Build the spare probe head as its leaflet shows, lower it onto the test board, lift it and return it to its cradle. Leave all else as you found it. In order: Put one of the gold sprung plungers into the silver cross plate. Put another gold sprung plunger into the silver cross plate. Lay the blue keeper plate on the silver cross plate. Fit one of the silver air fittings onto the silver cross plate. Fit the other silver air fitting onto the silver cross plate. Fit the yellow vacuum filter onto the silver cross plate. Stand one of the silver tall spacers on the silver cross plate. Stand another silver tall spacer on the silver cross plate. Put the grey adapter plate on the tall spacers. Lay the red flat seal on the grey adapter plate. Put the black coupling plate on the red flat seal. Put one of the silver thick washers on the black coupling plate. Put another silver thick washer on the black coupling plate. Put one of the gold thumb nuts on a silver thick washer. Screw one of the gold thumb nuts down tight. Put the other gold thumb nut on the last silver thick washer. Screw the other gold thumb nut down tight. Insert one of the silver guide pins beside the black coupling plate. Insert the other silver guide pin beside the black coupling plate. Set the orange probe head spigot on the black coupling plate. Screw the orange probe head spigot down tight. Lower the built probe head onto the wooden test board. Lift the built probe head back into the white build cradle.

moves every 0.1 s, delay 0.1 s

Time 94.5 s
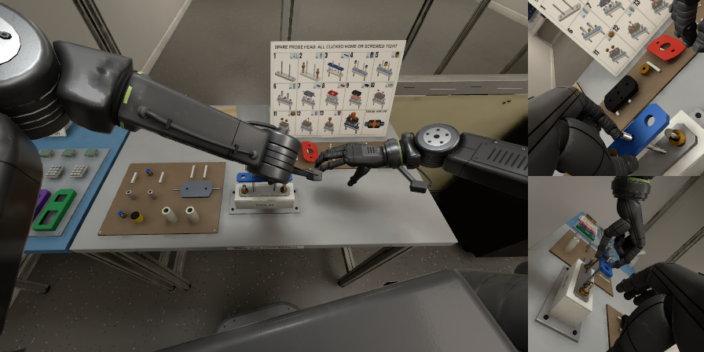C554 R548606330458591507411458516081t513490603i518589604m503590605r489590602l476588586e628556267 L507606329491600500497500400010t515477604i513445605m506463553r492466549l483468545e443526297 E487553

L499519498e498525507
L499517498
L499514498
L500511499
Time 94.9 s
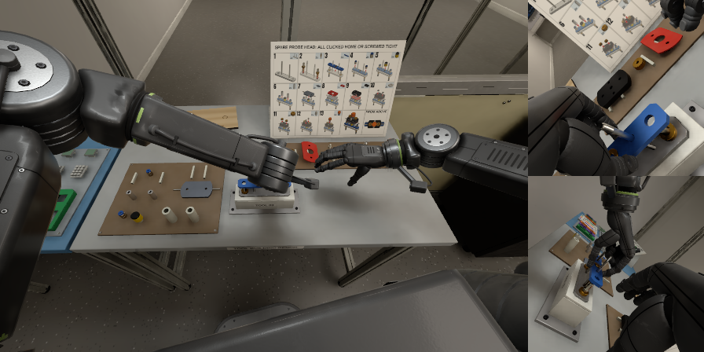C554 R548606330458591507411458516081t513490603i518589604m503590605r489590602l476588586e628556267 L507612329491600500497500400010t515477604i513445605m506463553r492466549l483468545e442533299 E487553

L500508499
hold
hold
hold
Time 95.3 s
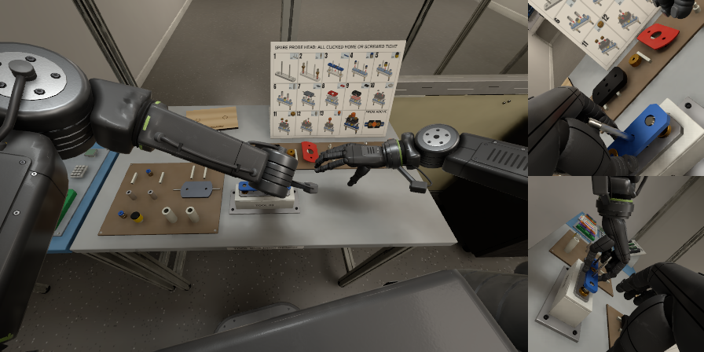C554 R548606330458591507411458516081t513490603i518589604m503590605r489590602l476588586e628556267 L507615329491600500497500400010t515477604i513445605m506463553r492466549l483468545e443536300 E487553

hold
L499502499
L499504499e497509501
L499507499
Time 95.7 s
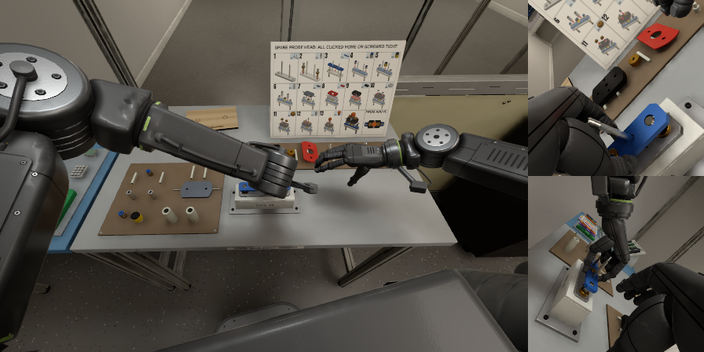C554 R548606330458591507411458516081t513490603i518589604m503590605r489590602l476588586e628556267 L507615329491600500497500400010t515477604i513445605m506463553r492466549l483468545e443536300 E487553

L499508498
L499507498
L499506498
hold
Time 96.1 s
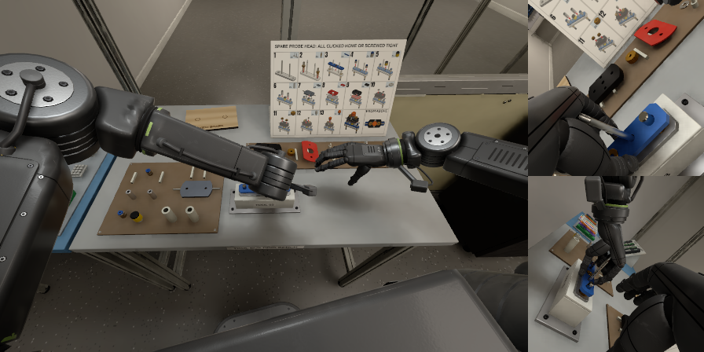C554 R548606330458591507411458516081t513490603i518589604m503590605r489590602l476588586e628556267 L507617329491600500497500400010t515477604i513445605m506463553r492466549l483468545e442539301 E487553

hold
hold
Lt502473489i504525489
Lt500491498i501509498
Lt500501500i500499500
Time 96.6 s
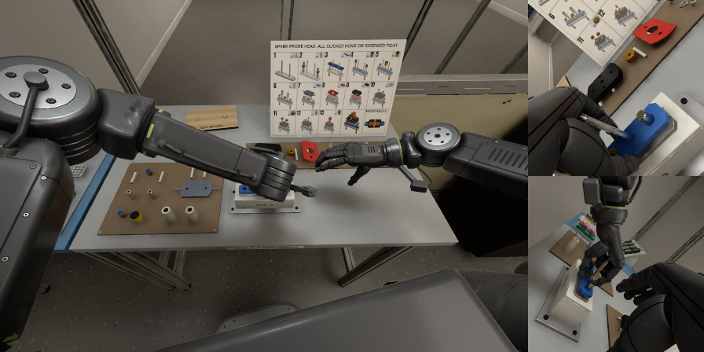C554 R548606330458591507411458516081t513490603i518589604m503590605r489590602l476588586e628556267 L507618329491600500497500400011t515477604i514444605m506463553r492466549l483468545e442539301 E487553

Lt500501500
Lt500502500i500499500
Lt500502500i500499500
L499500499t500506500i500495500m500500501r500500501l500500501
Lt499506500i500493500m500501505r500500503
